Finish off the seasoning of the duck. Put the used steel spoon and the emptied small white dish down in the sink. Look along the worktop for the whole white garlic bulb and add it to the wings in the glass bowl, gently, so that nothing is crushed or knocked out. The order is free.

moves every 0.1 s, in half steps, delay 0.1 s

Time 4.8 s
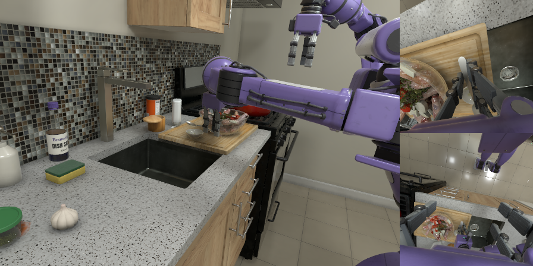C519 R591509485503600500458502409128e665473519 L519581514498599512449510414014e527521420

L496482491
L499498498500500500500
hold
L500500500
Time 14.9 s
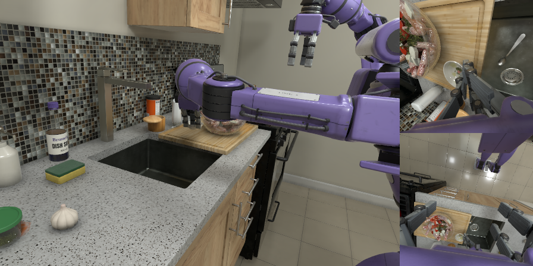C519 R591509485503600500458502409128e665473519 L497576512509591541482542411000e518527403

hold
hold
hold
hold
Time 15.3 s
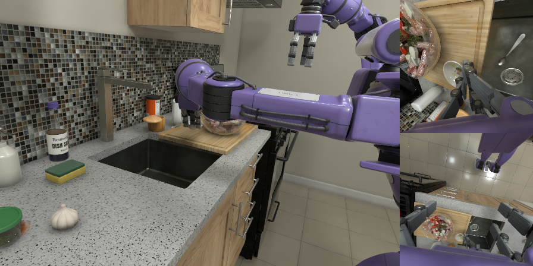C519 R591509485503600500458502409128e665473519 L497576512509591541482542411000e518527403

L482502469502488499500e484492459
L463504435502474499500
L451502412502468499500
L448506405502466499500
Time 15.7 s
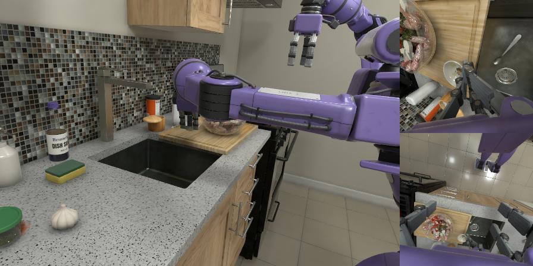C519 R591509486503600500458501409128e665473519 L493577505504590542491543410000e514526395

L448508405502466499500
L454514409500464500500e489490413
L459522420500464500500e494490426
L463532429500464500500
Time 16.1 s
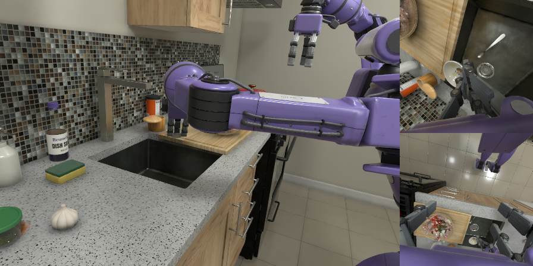C519 R591509485503600500458501409128e665473519 L482579484492590543515544411000e510525373

L467546438500464500500
L470556450500464500500
L476568460500464500500
L483576470502464499500
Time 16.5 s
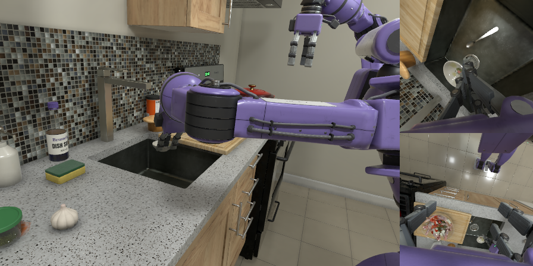C519 R591509485503600500458502409128e665473519 L474589470481590540539544419000e510527362

L491588480502464499500e501534502
L495598489501466502500e502542514
L498604496501470502500e503552523
L498606501501474502500e507562525
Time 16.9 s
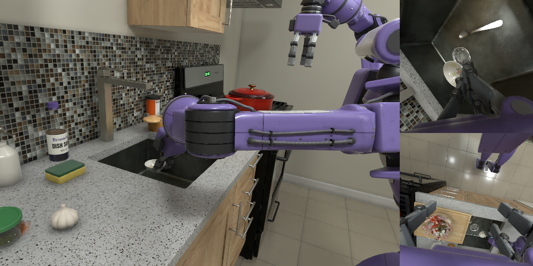C519 R591508485503600500458502409128e665473519 L471608465470589534560545433000e510535362

L499606503501486502500e509560525
L501602502e511554519
L500582500500500500500e511546515
L498560501e509534511
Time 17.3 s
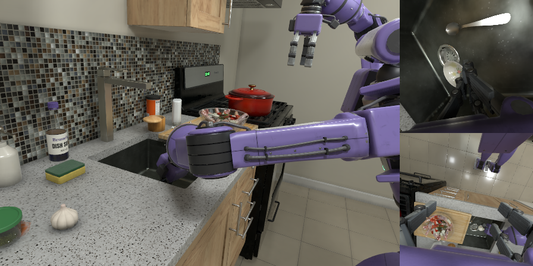C519 R591509485503600500458502409128e665473519 L471631465466589530567545441000e512548368

L500542500e506524508
L503530501e504518505
L500514500e503508503
L500504500500500500524
